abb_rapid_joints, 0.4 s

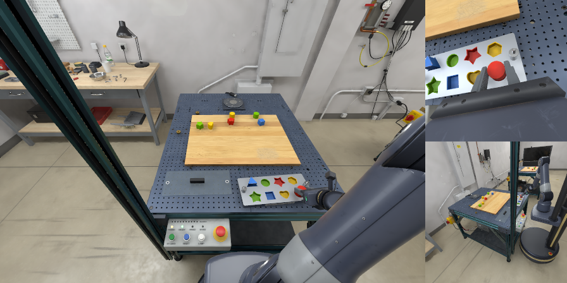R joints 54 36 117 87 39 40, 399 -233 57, 70 10 -71, 14 -99 0, 37. Torso joints 480. Base. Head 0 43. Camera 23 153 691, 73 0 -68, 0 -100 0
MoveAbsJ [54.2,35.5,117.4,87.5,38.5,40.1], vmax, fine, tool0;
g_MoveTo 37.1;
Set_torso [480.0];
Set_base [0.0,0.0,0.0];
Set_head [0.1,42.9];

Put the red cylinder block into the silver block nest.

MoveAbsJ [54.2,37.4,117.5,89.8,38.4,37.0], vmax, fine, tool0;
g_MoveTo 0.0;
Set_base [0.1,0.0,0.0];
